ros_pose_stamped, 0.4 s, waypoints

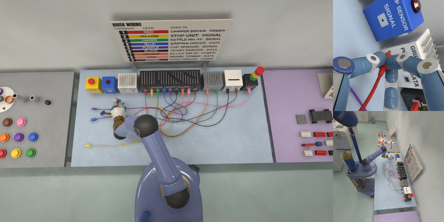R 571 339 90, 85 23 -47, 45 -78 43, 3, tips 0 -12 145, 3 2 141, -8 10 145. Base. Camera 189 39 1264, 26 0 -97, -3 -100 0
pose: {position: {x: 0.5711, y: 0.3391, z: 0.0896}, orientation: {x: 0.794, y: 0.323, z: 0.510, w: 0.064}}
gripper: {position: 0.0027}
thumb: {thumb_x: 0.0000, thumb_y: -0.0115, thumb_z: 0.1452}
index: {index_x: 0.0033, index_y: 0.0017, index_z: 0.1409}
middle: {middle_x: -0.0081, middle_y: 0.0099, middle_z: 0.1450}
base: {forward: 0.0000, left: 0.0000, turn_left: 0.000}

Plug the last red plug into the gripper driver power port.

pose: {position: {x: 0.6027, y: 0.3083, z: 0.0601}, orientation: {x: 0.826, y: 0.201, z: 0.507, w: 0.139}}
gripper: {position: 0.0005}
thumb: {thumb_x: 0.0000, thumb_y: 0.0051, thumb_z: 0.1359}
index: {index_x: -0.0077, index_y: -0.0043, index_z: 0.1329}
middle: {middle_x: 0.0089, middle_y: -0.0071, middle_z: 0.1310}
base: {forward: -0.0001, left: -0.0001, turn_left: 0.000}
